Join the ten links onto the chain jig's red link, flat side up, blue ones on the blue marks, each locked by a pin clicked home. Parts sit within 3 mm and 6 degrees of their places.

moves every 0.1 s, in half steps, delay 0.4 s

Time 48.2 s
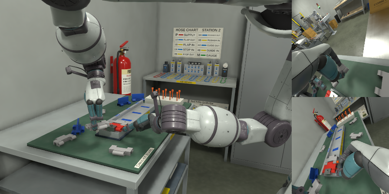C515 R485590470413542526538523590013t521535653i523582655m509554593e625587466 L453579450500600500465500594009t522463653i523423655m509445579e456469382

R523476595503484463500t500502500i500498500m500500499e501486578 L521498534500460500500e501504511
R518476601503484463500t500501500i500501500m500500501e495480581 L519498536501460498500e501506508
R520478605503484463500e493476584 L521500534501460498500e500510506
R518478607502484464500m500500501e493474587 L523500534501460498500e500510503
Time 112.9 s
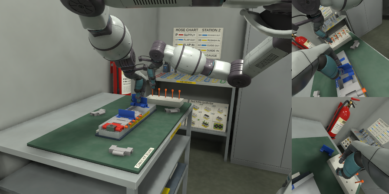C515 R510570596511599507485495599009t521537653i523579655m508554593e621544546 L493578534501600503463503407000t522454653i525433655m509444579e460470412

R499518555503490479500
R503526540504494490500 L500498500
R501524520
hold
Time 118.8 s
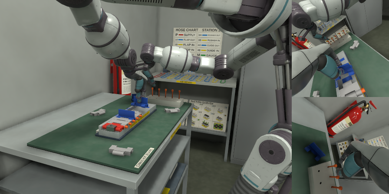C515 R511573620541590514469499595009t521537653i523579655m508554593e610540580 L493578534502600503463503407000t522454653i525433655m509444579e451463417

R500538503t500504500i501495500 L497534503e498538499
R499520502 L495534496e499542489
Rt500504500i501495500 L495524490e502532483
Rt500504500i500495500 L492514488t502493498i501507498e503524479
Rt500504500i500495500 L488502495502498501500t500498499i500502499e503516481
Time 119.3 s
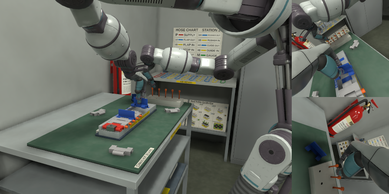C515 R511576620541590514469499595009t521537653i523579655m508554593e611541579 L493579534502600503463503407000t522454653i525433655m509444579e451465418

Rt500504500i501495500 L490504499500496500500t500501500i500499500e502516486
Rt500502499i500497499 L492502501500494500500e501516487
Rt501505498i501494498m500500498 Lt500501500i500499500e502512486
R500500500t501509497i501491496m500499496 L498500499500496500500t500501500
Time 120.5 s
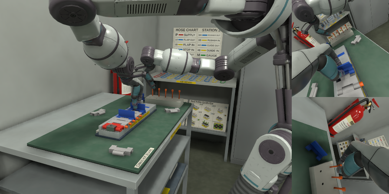C515 R511576621541590514469499595000t521544653i524570654m508554587e611541580 L488585531501600503472503404006t522461653i524425655m509445582e452476409

R519490429498518536500m500500496e538552475 L503480508500500500500m500499502
R518500422497518534500 L502456507m500500502
R516504418497518534500m500501498 L500440506500502500500t500502500i500498500m500500501
R516506413498518536500 L495448503500516500500t500506500i499494500
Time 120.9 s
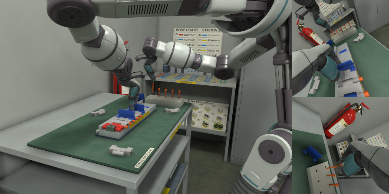C515 R512564616533594513473496596000t521544653i524571655m509554583e614541581 L485586528501600504478504403008t522463653i523421655m509447590e453477404

R515508410498518536500 L488470505499530502500t500508500i499492500e497472513
R515512410498518536500 L481488507499538502500e495480524
R514514411497518534500e534556440 L476496509498540499500
R515516410497518534500e535556435 L474504509498540499500
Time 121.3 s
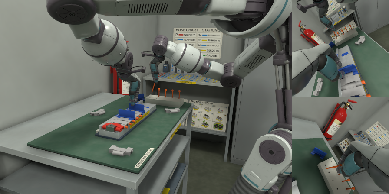C515 R515564601509599508486493599000t521544653i524571655m509554579e622552574 L486578530501600504477504403009t522463653i523421655m509446593e453475403

R514512408498518536500e535554430 L471502509500540500500
R514516406498518536500e538554424 L472506507500540500500
R514514406498518536500e537550421 L472506507500540500500
R514516406498518536500e539546420 L471506509499538502500
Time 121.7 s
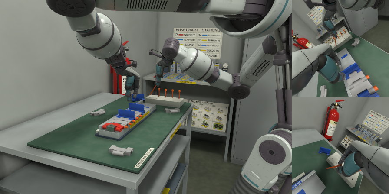C515 R518565582484598507501493600000t521544653i524571655m509555579e629565562 L482574531501600503455503411020t521470653i522414655m508446593e452471406

R515518407498518536500e542542419 L471508509499538502500
R512518407498516536500e543538418 L470508510499540502500
R512516407498516536500e544534416 L468508509499540502500
R512518407498516536500e544530416 L468508509499538502500
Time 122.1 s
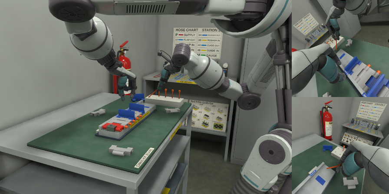C515 R520567564459591510515496599000t521544653i524571655m509555579e637576547 L476574532502600503431504428020t521470653i522413655m508446593e451474412

R511520409498518536500t503509497m500501499e546526418 L469508508499538502500
R508524412497518537500e544522419 L468508509499540502500
R507526416498518538500e545516422 L468508509499540502500
R506534420500516537500e543514426 L468512509497538503500
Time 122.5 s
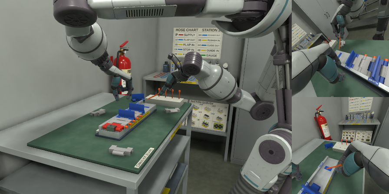C515 R522570545439578514527503596000t521544653i524571655m509555579e646584530 L470576534502600503414503450020t521470653i522413655m508446593e450477421

R502544425498516536500e540508434 L468510509497538503500
R494564434498514530500e531506447 L468510509497540503500
R487576448500510524500e520502462 L468506509500538503500
R485574471499506513500e511502478 L472508507499532504500
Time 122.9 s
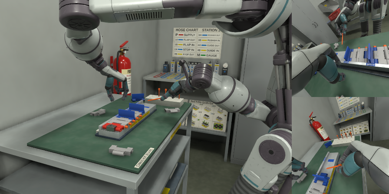C515 R524573527423560522536513592000t522544653i524571655m509556578e655588514 L464577535503600503403504476020t521470653i522413655m508446593e450480431

R487556491e504500493 L478506507497526503500
R492530501499500502500 L488502505
L496504502499506502500
hold
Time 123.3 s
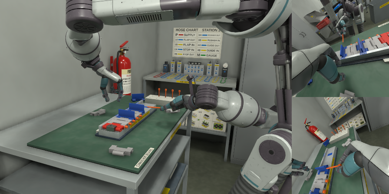C515 R523585513414542530541522588000t522544653i524571655m509556578e661590502 L457579537503600502400503504020t521470653i522413655m508446593e451481443

hold
hold
hold
R495500503 L495502503500510500500
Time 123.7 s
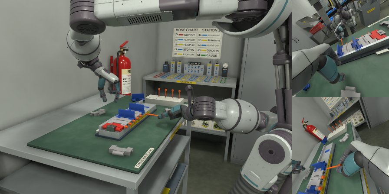C515 R521592512413540531542523588000t522544653i524571655m509556578e662589501 L454580538503600501401502516020t521471653i522413655m508446593e452482448

R489500504502502501500 L489502504500520500500
R486500504t501508498 L482504505499530502500
R488500505500502500500 L475506507499534502500
R486500507 L472508507500538503500
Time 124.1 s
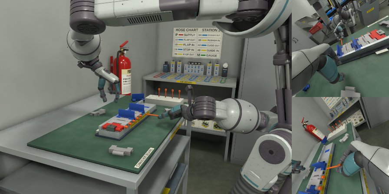C515 R521592512414540530542523588000t522544653i524571655m509556578e662589501 L454580538502600501401502516020t521471653i522413655m508446593e452482448

R481500510 L471508509500538503500e513500549
R474500512 L471508509499538502500e513498549
R468500512 L470508510499538502500e513500549
R467502513 L471512509499538502500e514504544
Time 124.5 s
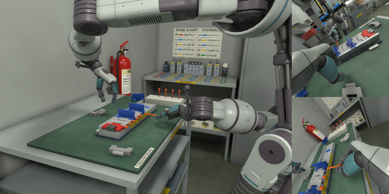C515 R519592513414539532543523587000t522544653i524571655m509556578e659590501 L451581539502600501406502534020t521471653i522413655m508446593e453483455

R466498515t501506499i501493498 L468506509500538503500
R476498509t500502499i500498499 L468506509499538504500
R490500502t500499500i500501500 L471512506499538504500
R495500503 L474516509500538503500
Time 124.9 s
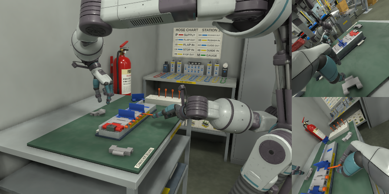C515 R515592515414540532543523587000t522544653i524571655m509556578e654590501 L445582540502600501417501555020t521471653i522413655m508446593e456484464

Rt501499500i500501500 L475522507500536503500
R499502502t501499500i500501500 L482534505500526503500e513510527
R503502500t501497500i500503500 L487538502e511514521
R504502498t500493500i499508500m500498503 L496526502500504503500
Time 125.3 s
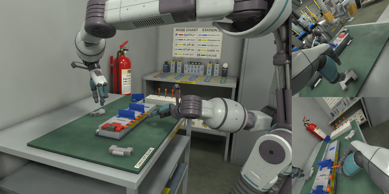C515 R509592517414540532543523587001t521543653i524571655m509556578e650590501 L438584542502600500437501578020t521471653i522413655m508446593e458485472

R508502497t500493500i499508500m500499505
R529500488t500496500m500499510e524500503
R550500480t500499500e543500500
R540500482m500500504
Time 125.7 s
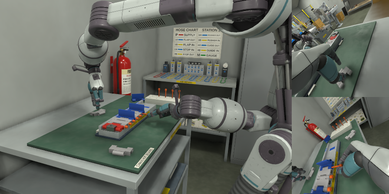C515 R509592517414539532543523587003t522541653i524573655m509556578e650590501 L434590543501600500453500588020t521471653i522413655m508446593e461487477

Rm500500503
R499498502m500500503
hold
Rm500500503
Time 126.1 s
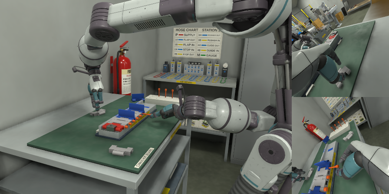C515 R513592516414540532543523587012t522535653i523581655m509554585e655590501 L434591543500600500453500588020t521471653i522413655m508446593e461488477

hold
R497496492500496500500m500500502 L500510500
R490492478500490497500 L500534500
R483492474498488496500 L500544500t500496500i500503500
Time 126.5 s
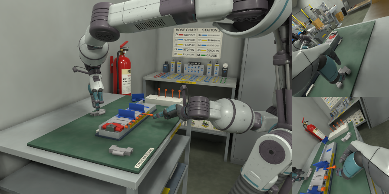C515 R516592514414540532543523587012t522535653i523581655m509554590e657590501 L434591543500600500453500588020t521471653i522413655m508446593e461488477

R480492483498490499500 L500534500t500495500i501505500
R480494496 L499514502500496500500t500495500
R479498506500498500500e479498511 L500506500500492500500t500496500i501505500
R474500512 L502502501500490500500t500496500i500505500
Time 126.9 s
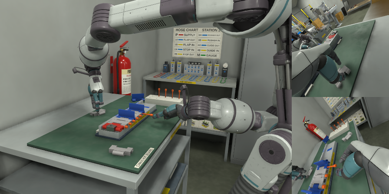C515 R516592513413540530541523588012t522535653i523581655m509554592e656590501 L434593543500600500453500588020t521471653i522413655m508446593e462490478

R464500516 L499500502500488500500
R454500519 L499502502500490500500t499500500i500505500
R453502520 Lt500499499i500502499
R457502518e465498512 Lt501495498i501505498m500500498
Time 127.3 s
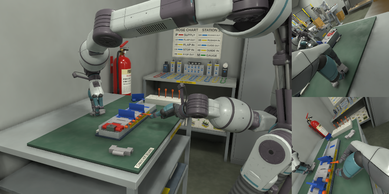C515 R511591510412541525537523590012t521535653i523581655m509554593e653590501 L434599543501600500451501587013t522465653i524418655m508446593e463493480

R463500515e470498513 L497500500t501490498i501508498m500501496
R472500510e478498510 L500496500
L499486502m500500496
R483500507 L497476500t501491498i501509498m500500496e495478496
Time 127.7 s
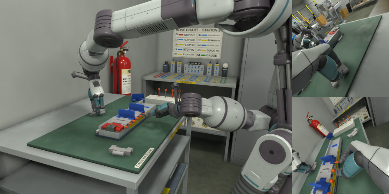C515 R506591513413542525537523590012t521535653i523581655m509554593e647589502 L434599543500600500445500584010t521464653i523421655m508446593e463494480

L496464499m500500496e491470492
L497464500m500500496
Ri500501500 L499482502
Lt501490498i501509497m500500496
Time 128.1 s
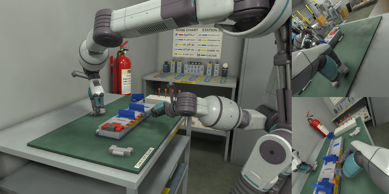C515 R502591514413542526538523590012t521535653i523581655m509554593e644589502 L435597543500600500445500584008t521463653i523422655m508446589e463493479

L496504502
R483500507 Lm500500496
hold
Ri500501501
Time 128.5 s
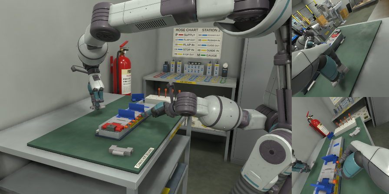C515 R502591514413542526538523590012t521535653i523581655m509554593e644589502 L434590543500600500445500584008t521463653i523422655m509446584e461488477

L496506502m500498499
L494508500
L496506502
hold
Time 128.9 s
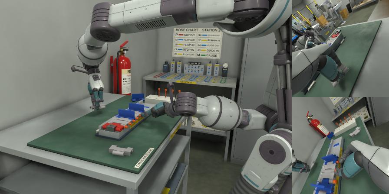C515 R502591514413542526538523589012t521535653i523581654m509554593e644589502 L434590543500600500445500584008t521463653i523423655m509446580e461488477

hold
R503502500 L503484500500490500500
R522498493501496498500t500501500i500499500 L511464499500480500500
R538484502502492489500t500502500i500498500e532502518 L524458500500470500500
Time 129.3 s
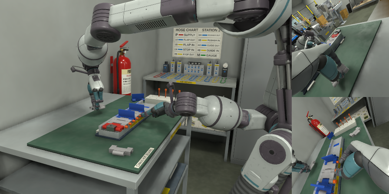C515 R502591514413542526538523589012t521535653i523581655m509554593e644589502 L434591543500600500445500584009t521462653i523422655m509444579e461489478

R546466514501488477500t500505499i501494498m500500498e526500534 L538464499500464497500
R539460540502484470500t500500501i500498500m499500500e510496549 L548472500500462497500
R525466559502484467500t500501500i500498500m499500500e497492555 L550476501501460498500e485484460
R515474571502484464500t500503500i500497500m500500499e486490562 L551486500501460498500e484488457
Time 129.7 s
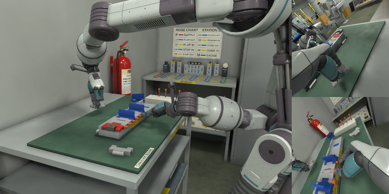C515 R503591514413542525537523590012t522535653i523582655m509554593e646589502 L435587543500600500440500580009t521462653i523422655m509444579e460487475

R509476575502484464500t500501500i500501500m500500501e479486567 L551486500501460498500e484490454
R508478576503484466500t500499500e476484570 L552490498500460497500e484496454
R508478582505484464500m500500501e474480573 L555488498501460498500e486496453
R507478583505484464500e469476574 L557488499501460498500e487496451
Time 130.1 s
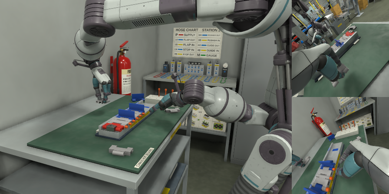C515 R511585519419555519533516593008t521538653i524578654m508554592e649589511 L443582543500600500423500564009t521462653i523422655m509444579e457484468

R506478585502486464500e468472576 L557486499503460497500e488494450
R507482583502486464500e469470574 L557490499503460497500e490494451
R506480585502484464500e471466576 L557490499503460497500e490494451
R504480586503484466500e471462576 L558490498501460498500
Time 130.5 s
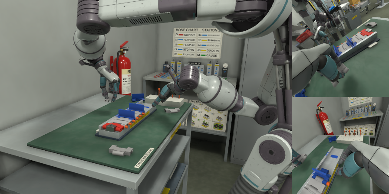C515 R514581536436576512524505597009t521538653i524579655m508554593e644585525 L455579543499600499407499537009t521462653i523422655m509444579e454482459

R504482586503484466500e471458576 L558490498501460498500
R504482586503484466500e474456573 L559490499503460497500
R504482586502486464500e473454570 L557490499503460497500
R504482583503486466500e473450567 L557492499501460498500
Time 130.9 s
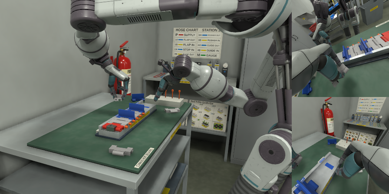C515 R515578551453588508515499599009t521537653i523579655m508554593e638579541 L465577543499600500401499513009t521462653i523422655m509444579e452480449

R502484582503484466500e476450567 L555492498501460498500
R504486583503484466500e479448564 L555494498501460498500
R504486583502484464500e478446561 L555496498503460497500
R504484581502484467500 L552498498504460498500
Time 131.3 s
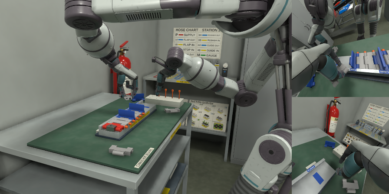C515 R517575569475597506503495600009t521537653i523579655m508554593e632570556 L477575543499600500401499484009t521462653i523422655m509444579e451478440

R504488578502484467500 L548504497503460500500
R503492575503484466500 L546516496500462500500
R502492574503484466500 L542526494501464498500
R502498571502484467500 L529538494503476500500e500498497
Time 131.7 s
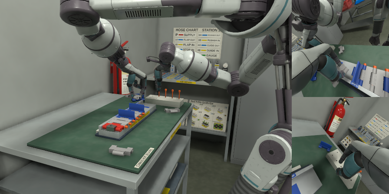C515 R519571589503600507489494599009t521537653i523579655m508554593e627559569 L490574543500600499411499454009t521462653i523422655m509444579e450476433

R503508564504486469500 L515542492e500508503
R503518548503490479500 L505528494e500508503
R502526531 L501512496e500506500
R502518515501498498500 Le500500497
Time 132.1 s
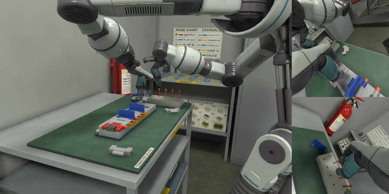C515 R520569605527596510477496597009t521537653i523579655m508554593e623549578 L500577542500600499427499432009t521462653i523422655m509444579e450474429

hold
hold
hold
hold
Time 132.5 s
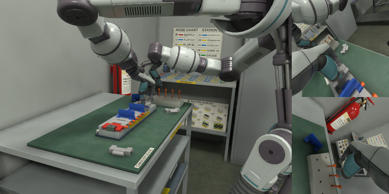C515 R521572615541590514470499595009t521537653i523579655m508554593e620543582 L502583541500600500430500429009t521462653i523422655m509444579e450475430

hold
hold
R500500500 L503496500
Lt502490498i501509498
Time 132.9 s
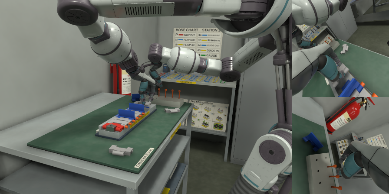C515 R522573616541590514469499595009t521537653i523579655m508554593e621543582 L502583541499600500430500429009t521462653i523422655m509444579e450475430

hold
hold
hold
R500520500
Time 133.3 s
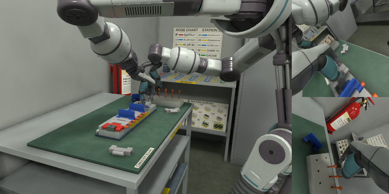C515 R522573616541590514469499595009t521537653i523579655m508554593e621543582 L502583541499600500430500429009t521462653i523422655m509444579e450475430

R500536497t500502500i500499500 L500502500
R500536497t500505500i500496500 L499510502
R500518500 L496518502501502498500
R500506503t500504500i500496500e503496503 L496526502
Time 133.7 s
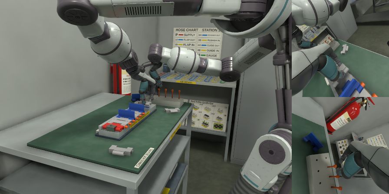C515 R522573616541590514469499595009t521537653i523579655m508554593e621543582 L502582541499600500430500429008t522462653i523422655m509444579e450475430

Rt500504500i501496500 L497532500
Rt500504500i501496500 L500524503
Rt500504500i501496500 L502518504t501493498i501508498
Rt500501499i500499499 L502508501t500498499i500503499
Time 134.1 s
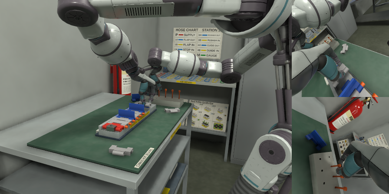C515 R521579616541590514469499595004t522541653i524576655m508554593e621545580 L502584541500600500429500429008t522462653i523422655m509444579e450476430

Rt500504498i500495498m500500498 L498502499t500501500i500499500
R500498500t501508497i501492497m500499496
R500494500 L501500498496500502500i500499500
R500482500m500500496 L504496501488500511500t500501500i500499500e500468540
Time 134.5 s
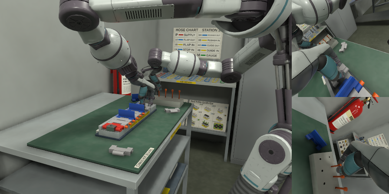C515 R522579616541590515469499595000t522544653i524573655m508554593e621545581 L502589542500600501429501429008t522462653i523422655m509444579e450479432

R500466500m500500496 L508494507479500521500t500503500i499497500
R500444500m500500496 L508490509473500527500t500504500i499496500
R503432497499502502500m500500496 L508492507472500529500e509472575
R517438475499506513500e516494509 L504492498472500529500i500499500m500501505e512482569
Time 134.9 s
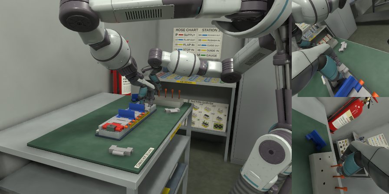C515 R522579616541590515469499595000t522544653i524572654m508554590e621545581 L501590541500600500429500429011t522464653i523420655m509444579e450479432

R531456450499512526500m500500496e550482531 L501496490473500527500i500501500m500500507
R539480431498516533500e569476539 L496494486483500520500t500499500m500500507
R540500424497518534500m500500496e567486527 L495498482m500500503
R538518414495518536500e562516502 L486502488m500500503
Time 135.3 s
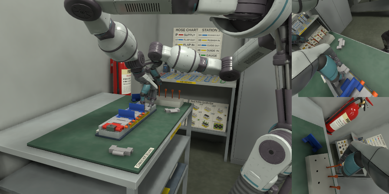C515 R522569616540590514470499595000t522545652i524572654m508554585e620542583 L502588542483597483431477431016t521467653i523416655m509444579e451470446

R534520410495518536500m500501498e557536484 L480500496
R532522409497518534500e553550470 L480500496m500500503
R534524410497518534500e550558459 L484500494
R535524411498518536500e551560451 L492500493m500501502
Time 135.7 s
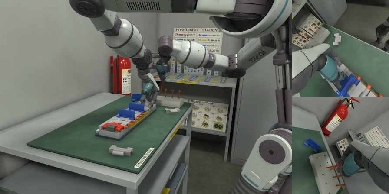C515 R528564603521597511479494598000t522545652i524572654m508554581e632539589 L501587539471591471435459435016t521467653i523417655m509445586e452467454

R535524411497518537500e552560447 L497500495i500501499
R533524414495518536500e552556444 Li500502499
R529524422497518534500e549552444 L500500497
R523518438499514526500e537538455 L503490500
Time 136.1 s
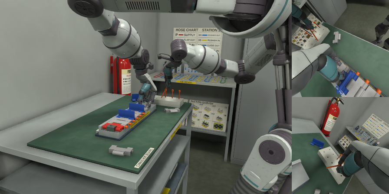C515 R534568585496600508493492599000t522545652i524572654m508555579e644548584 L497587537471591471435459436016t521467653i523416655m509445589e452467452

R515514452500510518500 L506480502i500502500
R505510467498508517500 L506456505
R498514469498510520500 L506440502498504499500t500502500i500498500m500500501
R493514459498512527500 L509446502498516496500t500504500i499495500m500500502
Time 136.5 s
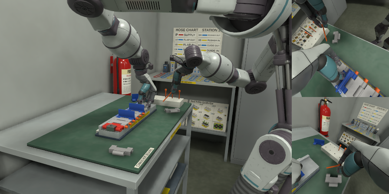C515 R540572567471595508508494600000t522545652i524572654m508555579e655560573 L497587537471591471435459436015t521467653i523417655m509446590e452467451

R489518445499514531500e514536448 L510470504495528493500
R486520437499516534500e510538443 L513490506494536492500m500500502
R484520436499516534500e507538440 L513496509495540493500
R484520436498516536500e507538434 L516500512495540493500
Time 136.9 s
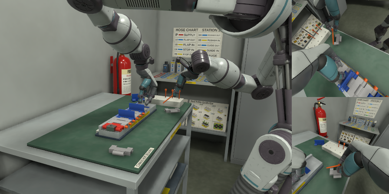C515 R541575559459591510515496599000t522545652i524572654m508555579e659565566 L498579537471591472435459436014t521467653i523418655m509446590e452463449

R484522433498516536500e508538427 L518502510494538492500
R483522432499516534500e513546400 L519502512494538492500
R483522432499516534500e521550370 L520502510495538493500
R484524433498516536500e524546364 L519506509495538493500
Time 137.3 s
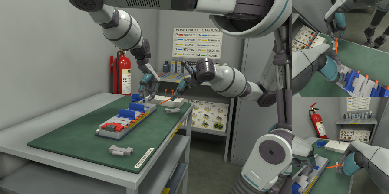C515 R538578547440579514526502597000t522545652i524572654m508555579e662573554 L501575539469592477420462455020t521470653i522413655m509446592e452463452

R483526437498516536500e517530393 L519506509495540493500
R477532445499516534500e502518422 L519506512495540493500
R469540454501516533500e492512442 L519504514495538493500
R468544472500510521500e486508464 L516506512495532493500
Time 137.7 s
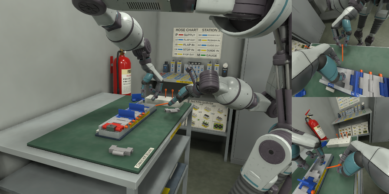C515 R534581534425562521535511593000t522545652i524572654m508555579e665582534 L504575541469593482408465480020t521470653i522413655m509446593e453466459

R471538491e483504485 L513506509495524496500
R483522501499500502500 L506502505498514499500
hold
R502502501
